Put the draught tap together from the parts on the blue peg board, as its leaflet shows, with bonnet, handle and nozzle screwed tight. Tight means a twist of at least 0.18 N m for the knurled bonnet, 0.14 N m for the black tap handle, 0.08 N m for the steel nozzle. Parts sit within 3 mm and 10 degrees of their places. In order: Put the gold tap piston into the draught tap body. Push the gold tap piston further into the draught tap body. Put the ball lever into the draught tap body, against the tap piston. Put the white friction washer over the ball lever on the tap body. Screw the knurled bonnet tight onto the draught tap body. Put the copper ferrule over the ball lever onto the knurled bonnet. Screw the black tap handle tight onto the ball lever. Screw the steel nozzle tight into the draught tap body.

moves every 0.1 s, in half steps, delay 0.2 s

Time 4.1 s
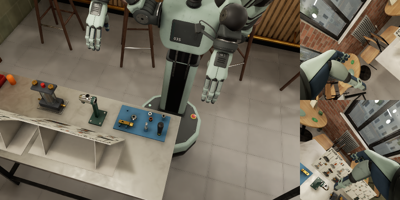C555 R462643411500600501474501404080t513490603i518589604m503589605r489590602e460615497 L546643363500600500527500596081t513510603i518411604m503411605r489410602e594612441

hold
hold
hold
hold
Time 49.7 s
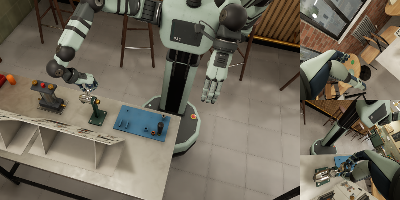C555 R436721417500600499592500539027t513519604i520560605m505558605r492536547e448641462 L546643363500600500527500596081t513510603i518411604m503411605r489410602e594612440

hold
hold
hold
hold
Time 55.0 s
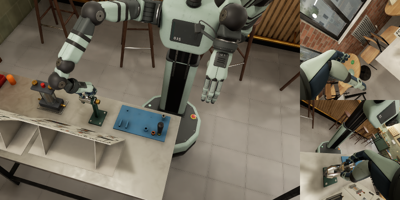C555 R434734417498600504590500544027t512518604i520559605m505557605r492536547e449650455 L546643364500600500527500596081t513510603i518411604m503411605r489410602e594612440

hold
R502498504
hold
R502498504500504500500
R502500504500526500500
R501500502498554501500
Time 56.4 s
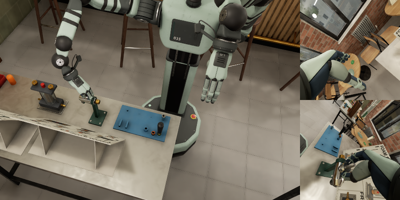C555 R433734417503600503569500428027t511519604i520559605m505558606r492536547e430653490 L546643364500600500527500596081t513510603i518411604m503411605r489410602e594612440

R500500504501606502500
R502500504501606502500e498512514
R502500504500602500500
R502500504500594500500
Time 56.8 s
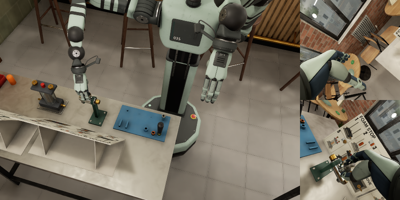C555 R433734418504600500497500400027t513519605i520559605m505557606r492536547e427662507 L546643364500600500527500596081t513510603i518411604m503411605r489410602e594612440

R503500503501588502500
R503500501501586502500
R503500501500584500500t501513497i499493498m499495498r500501500
R503500503498588501500t502514497i499492498
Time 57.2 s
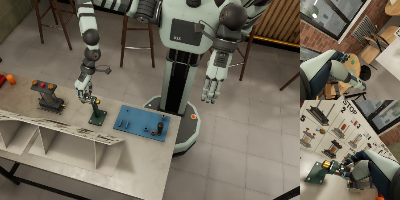C555 R433734418503600498434500425027t513518605i520559605m506557605r492536547e430651497 L546643364500600500527500596081t513510603i518411604m503411605r489410602e594612440

R502500504500594500500t502517496m500494498
R503500503500600500500t502518495i498491498m500494498e587476380
R503500503500606500500e605476387
R503500503498608501500e604490403
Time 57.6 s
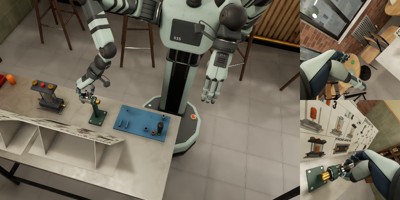C555 R433735419501600497402500481027t513518605i521559605m505557605r492537547e443641470 L546643363500600500526500596081t513510603i518411604m503411605r489410602e594612440

R503498503498608501500t503518496e587512420
R501498502500608500500e568530430
R501500502500608500500e555546436
R503500501500608500500e544556446
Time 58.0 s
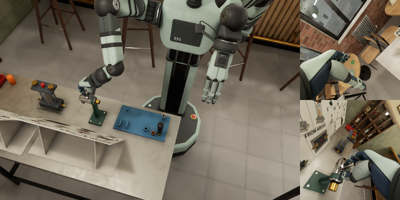C555 R434735419498600497418500557027t513518604i520559605m505557605r492537547e463638450 L546644363500600500527500596081t513510603i518411604m503411605r489410602e594612440

R502500499500608500500e533568452
R500500500500608500500
R500500500499608498500e499580472
R500500500497608499500
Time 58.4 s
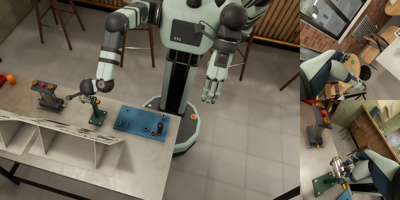C555 R435735418496600500484499599027t513518605i520559605m505557605r492537547e472649439 L546643363500600500527500596081t513510603i518411604m503411605r489410602e594612440

R499500503498606501500e461556502
R499502503500606500500e438528523
R499500503499606498500e420508542
R497500503499596498500e420500551
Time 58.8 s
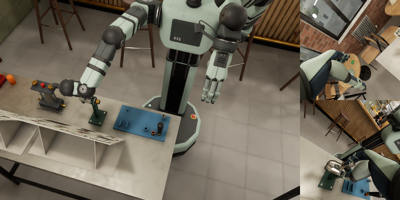C555 R435735417496600503560501580027t513519605i520560605m505557605r492537547e469663436 L546643363500600500527500596081t513510603i518411604m503411605r489410602e594612440

R497500503499578498500t501517496e431500551
R499498503500548500500
R502498504498520501500
R502500504
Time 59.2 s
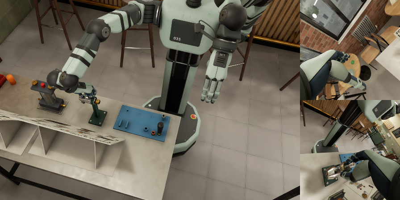C555 R434735417499600505596499528027t513519605i520560605m505558605r492537547e453662445 L546643364500600500527500596081t513510603i518411604m503411605r489410602e594612440

Rt502515497i499491498
Rt502511498i499493499m500495499
R502500504500498500500t501505499i500497499m500498499
R502500504500496500500t500500499i499500500m500500499
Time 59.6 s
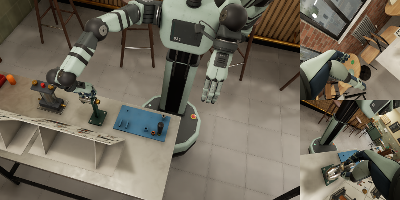C555 R434735417499600504597500524027t512519605i520560605m505558605r492537547e451663447 L546643363500600500527500596081t513510603i518411604m503411605r489410602e594612440

R503500503500494500500t500499500i500501500m500501500
R503500503500494500500
R502500504498478501500t500499500i500501500m500501500
R502498505496452500500t500498500i500502500m500502500
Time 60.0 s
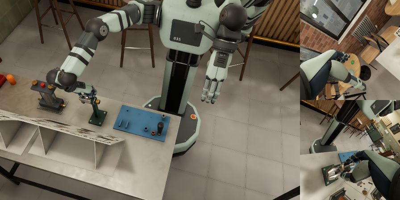C555 R434735417499600504596500527031t512517604i520562605m505559605r492537547e451663447 L546643363500600500527500596081t513510603i518411604m503411605r489410602e594612440

R502498505495426498500t500495500i500505500m500506500r500499501
R502498504497406497500t500494500i500507500m501509500r500499504
R503498503497394497500i500504500r500499504
R503498503497392497500t501498500i500501500m500502500r500499505
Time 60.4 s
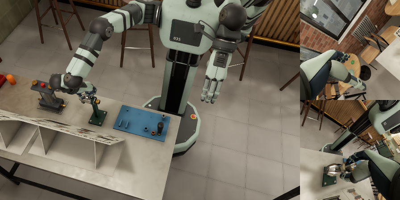C555 R434735417499600501577500564038t512514605i520565605m505564606r492536548e456659444 L546643364500600500527500596081t513510603i518411604m503411605r489410602e594612440

R501498502499392498500r500499504
R501498502500392500500r500499504
R503498501498392501500
R503496501498394501500
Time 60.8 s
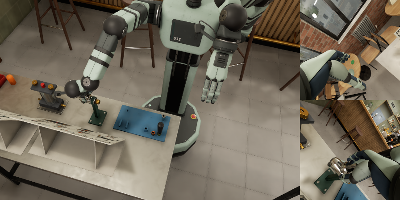C555 R434735417501600500507500600044t513511604i520568606m505568606r492535553e471652438 L546643363500600500527500596081t513510603i518411604m503411605r489410602e594612440

R503496503501394502500
R503498503501392502500e563454514
R503500501498392501500
R501498502498392501500
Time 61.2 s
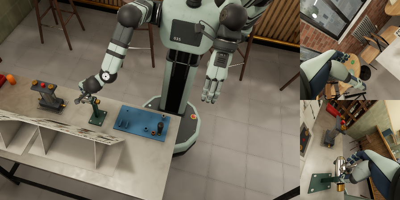C555 R434735418501600501433500574044t513511604i520568606m505568606r492534555e484641439 L546643364500600500527500596081t513510603i518411604m503411605r489410602e594612440

R501498502500392500500
R501498502500392500500
R503500501497394499500
R501500502497396499500e450474531
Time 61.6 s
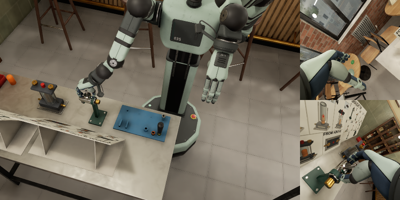C555 R434735418501600502400500502044t513511604i520568606m505568606r492534555e493631444 L546643364500600500527500596081t513510603i518411604m503411605r489410602e594612440

R499498503500398500500e436482533
R499498503498402501500
R499498503498404501500
R499498503500404500500
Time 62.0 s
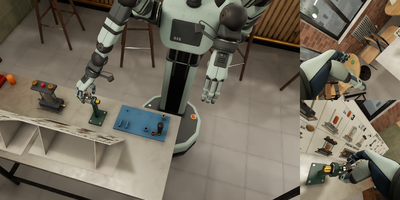C555 R434735418500600502426501432044t513511604i520568606m505568606r492534555e484626451 L546643364500600500527500596081t513510603i518411604m503411605r489410602e594612440

R499498503500400500500
R499498503499396498500
R501500502499392498500
R501500502500390500500
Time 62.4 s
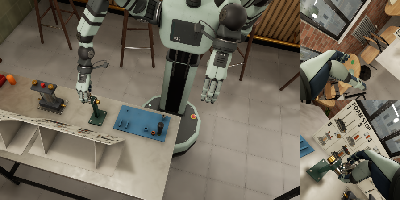C555 R434735418499600501489501401044t513511604i520568606m505568606r492534555e464626462 L546643364500600500527500596081t513510603i518411604m503411605r489410602e594612440

R501500502500390500500
R501498502500392500500
R502498504500392500500
R503498503500392500500
